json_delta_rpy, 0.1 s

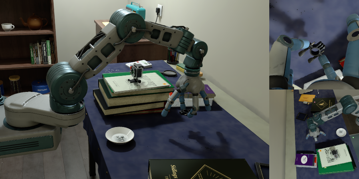R 667 -51 81, 0 0 -100, 0 100 0, 38, tips 0 -28 157, 99 0 155, 0 29 157, -99 0 155. Camera 125 -958 634, 30 86 -41, 95 -31 4

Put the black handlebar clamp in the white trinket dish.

{"arm": {"position": {"x": -5.1, "y": 0.3, "z": 0.0}, "grip": 0.15}}
